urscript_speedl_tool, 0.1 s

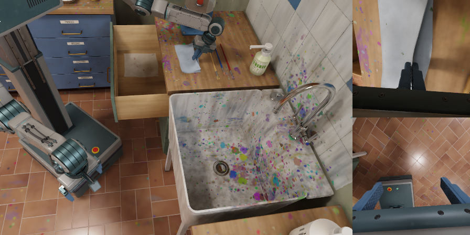R -219 832 292, 0 100 0, -59 0 -81, 110. L 189 903 1016, -34 94 -2, 93 34 12, 2. Camera 1795, 8 82 57, 100 -10 0

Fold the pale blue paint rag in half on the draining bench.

speedl(in_tool([0.000, 0.000, 0.000, 0.00, 0.00, 0.00]), a=5) # right
rq_move(0) # right
speedl(in_tool([0.001, 0.008, -0.037, -0.12, 0.03, 0.18]), a=5) # left
rq_move(169) # left
